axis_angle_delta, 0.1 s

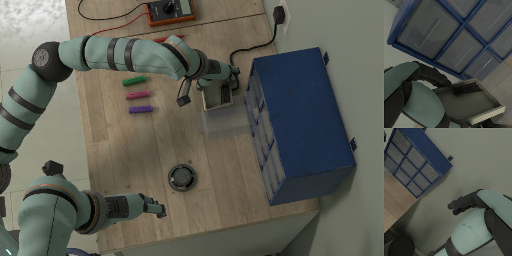R 441 14 484, 0 0 -100, 100 0 0, 81, tips 13 -10 103, 18 89 104, 3 89 105. L 667 337 245, -3 9 -100, -100 -6 2, 62, tips 13 -4 105, 18 -75 106, 4 -81 105. Camera 501 -209 1427, 7 35 -93, 98 -19 0

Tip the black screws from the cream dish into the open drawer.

right position: 0.0 0.0 0.0; rotation: 0.80 -0.60 0.03 0.1
left position: 0.0 -0.6 0.3; rotation: 0.91 0.08 -0.41 8.6; gripper: 4.7; thumb: 0.0 -1.6 -0.1; index: -0.1 0.7 0.1; middle: 0.0 1.0 -0.1
